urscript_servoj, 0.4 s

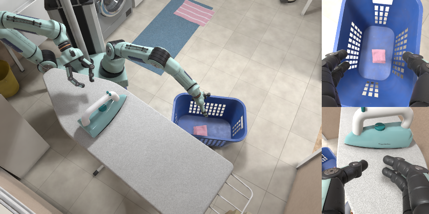R joints -98 -6 -37 118 -69 59 132, 437 38 977, 70 31 -64, 40 -91 -1, 33, tips 0 -28 176, 15 26 178, -15 27 178. L joints 21 49 -46 100 60 7 64, 413 765 416, 7 43 -90, 98 -17 0, 125, tips 0 74 177, 15 -73 178, -15 -74 178. Torso joints 166. Camera 1287 215 2030, -50 13 -86, 24 97 1
servoj([-1.7188, -0.0970, -0.6518, 2.0535, -1.2039, 1.0324, 2.3047]) # right
rq_move(200) # right
set_thumb([0.000, -0.028, 0.176]) # right
set_index([0.015, 0.026, 0.178]) # right
set_middle([-0.015, 0.027, 0.178]) # right
servoj([0.3626, 0.8555, -0.8110, 1.7411, 1.0465, 0.1228, 1.1196]) # left
rq_move(45) # left
set_thumb([0.000, 0.074, 0.177]) # left
set_index([0.015, -0.073, 0.178]) # left
set_middle([-0.015, -0.074, 0.178]) # left
set_torso([0.166])

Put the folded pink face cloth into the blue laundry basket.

halt
